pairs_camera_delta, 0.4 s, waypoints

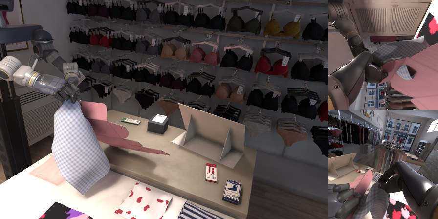R -354 -39 903, 44 63 64, 87 -12 -48, 0, tips 14 34 126, 23 47 125, 6 47 123, -10 43 56, -22 42 51. L -370 -23 1010, 66 73 -14, 33 -12 94, 0, tips 16 -40 124, 25 -51 125, 5 -53 123, -10 -43 56, -22 -42 51. Base. Camera 820, 7 -91 -41

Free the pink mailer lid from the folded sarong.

R: position x=+5 y=+14 z=+21 rotation rx=+0.3 ry=+0.1 rz=-0.1 thumb thumb_x=+5 thumb_y=+36 thumb_z=-16 index index_x=-4 index_y=-14 index_z=-7 middle middle_x=-2 middle_y=-11 middle_z=-6 ring ring_x=+0 ring_y=+0 ring_z=+0 little little_x=+0 little_y=+0 little_z=+0 | L: position x=-31 y=+39 z=-11 rotation rx=+8.1 ry=+1.8 rz=-3.0 thumb thumb_x=+4 thumb_y=-27 thumb_z=-13 index index_x=-5 index_y=+16 index_z=-8 middle middle_x=+0 middle_y=+7 middle_z=-3 ring ring_x=+0 ring_y=+0 ring_z=+0 little little_x=+0 little_y=+0 little_z=+0 | base forward=+0 left=+0 turn_left=+0.0
